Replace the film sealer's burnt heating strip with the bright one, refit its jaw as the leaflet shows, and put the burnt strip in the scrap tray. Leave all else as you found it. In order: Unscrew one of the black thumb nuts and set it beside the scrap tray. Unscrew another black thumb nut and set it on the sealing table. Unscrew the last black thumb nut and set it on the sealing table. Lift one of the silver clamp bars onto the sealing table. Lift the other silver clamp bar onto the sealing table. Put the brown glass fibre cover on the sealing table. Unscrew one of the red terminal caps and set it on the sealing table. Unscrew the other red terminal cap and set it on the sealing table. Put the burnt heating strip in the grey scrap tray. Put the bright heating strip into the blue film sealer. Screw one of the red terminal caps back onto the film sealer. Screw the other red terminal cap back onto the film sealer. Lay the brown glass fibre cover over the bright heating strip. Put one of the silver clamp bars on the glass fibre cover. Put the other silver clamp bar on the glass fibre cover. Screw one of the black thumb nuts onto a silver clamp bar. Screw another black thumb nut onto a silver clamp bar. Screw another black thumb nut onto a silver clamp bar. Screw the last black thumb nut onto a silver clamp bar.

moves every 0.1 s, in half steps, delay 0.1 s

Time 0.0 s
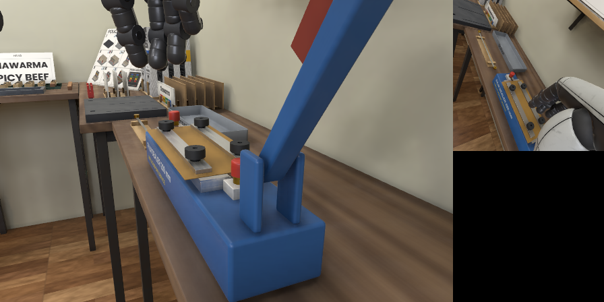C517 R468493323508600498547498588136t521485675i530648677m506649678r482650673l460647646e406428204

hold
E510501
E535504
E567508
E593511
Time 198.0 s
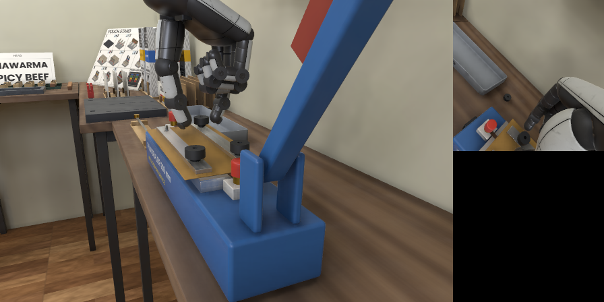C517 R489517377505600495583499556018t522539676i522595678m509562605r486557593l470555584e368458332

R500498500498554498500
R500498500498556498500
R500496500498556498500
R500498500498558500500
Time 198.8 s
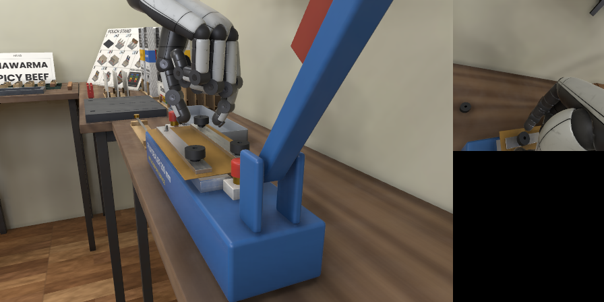C517 R491517378499600494595499468018t522539676i522595678m509562605r486557593l470555584e367458330

R502500500498594502500
R502500500498582502500
R500502500497560504500
R500502500497534504500
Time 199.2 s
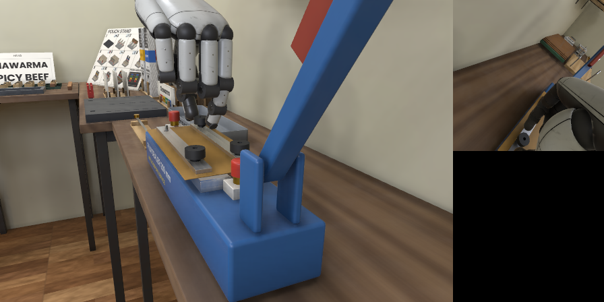C517 R492516378496600495557498418018t522539676i522595678m509562605r486557593l470555584e382459340

hold
R498500500498502502500
R498498498
Ri500498500
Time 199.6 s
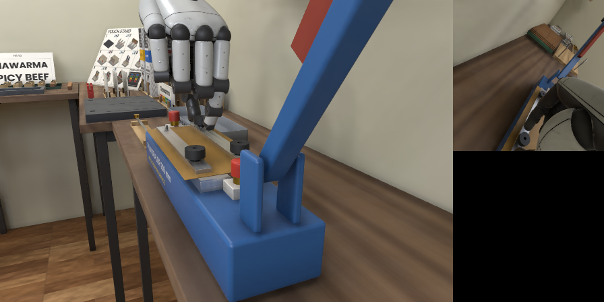C517 R492517378495600494549498413018t522539676i522595678m509562605r486557593l470555584e387460343

Rt500504500i500495500
hold
Ri500495500
Rt500503500i500495500
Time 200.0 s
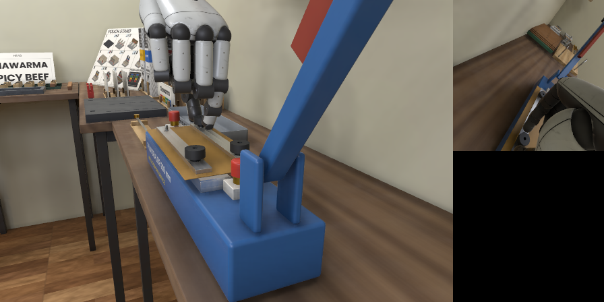C517 R492517378494600494549498413013t522542676i522590678m509562605r486557593l470555584e387460343

Ri500494500
Rt499503501i500494500
Rt500503500i500499499
Rt500501500i501496499
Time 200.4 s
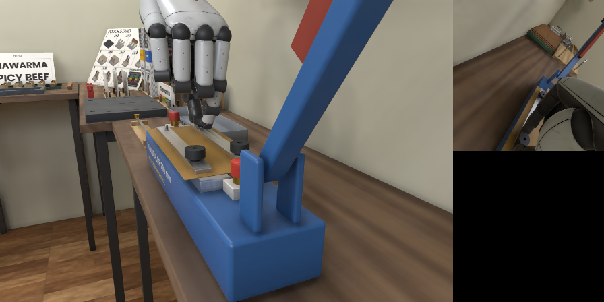C517 R492517378494600494549498413008t522544677i522586679m509562605r486557593l470555584e387460343

R498500500t500504498i501493498m500500498r500500499l501500499
Rt500507497i501489497m500499495r500500496l501501496
Rt501509498i502488497
Ri502489497m500500495r500500496l501501496
R498498500502484500500m500500496r500500496l501501497
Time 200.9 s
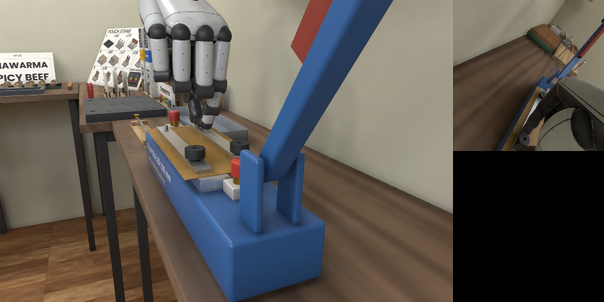C517 R493517378494600494549498413006t521545676i522584678m509562602r486557590l470556581e387460343

R498498500502462500500m500500496r500501496l500501497
R498498498500436500500m500500496r500501496l500500497
R498498498500414500500m500500496r500501496l500501497
R498498500502408498500m500500496r500501496l500501497
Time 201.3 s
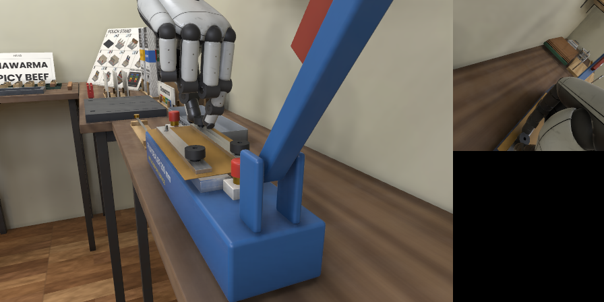C517 R492517378495600492571498430006t523546676i523584679m509562597r486558585l470557577e380459338

R498498500503410496500m500500496r500501497l500501497
R496498499503420496500m500500496r499501497
R496498499504432499500
R498498498504438499500t499507498m500501498r499502499l500501499
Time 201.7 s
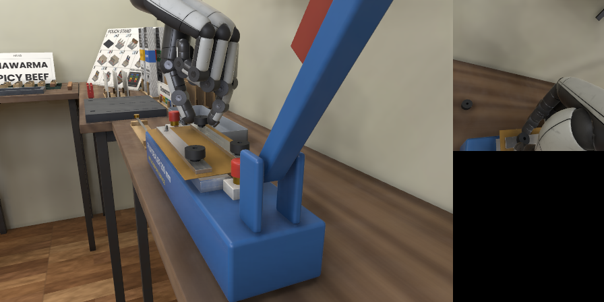C517 R491517378500600490599499487006t523546676i523585679m509563591r486559581l469559573e367458330

R498498498504442499500
R498498498502444498500
R498498498502444498500
R498498498504444499500
